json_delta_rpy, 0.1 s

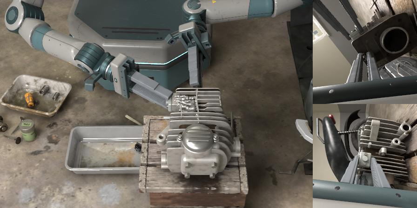R 704 158 417, 48 87 -10, -18 -2 -98, 34. L 654 231 432, 98 6 -19, -20 38 -90, 13. Camera 1623 244 1313, -71 -9 -70, -9 100 -3

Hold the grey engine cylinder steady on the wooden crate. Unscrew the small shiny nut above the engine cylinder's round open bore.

{"right": {"position": {"x": 0.0, "y": -0.1, "z": 0.0}, "grip": 0.18}, "left": {"position": {"x": -0.3, "y": -0.3, "z": -0.2}, "rotation": {"roll": -11.9, "pitch": -0.7, "yaw": 2.4}, "grip": 0.00}}
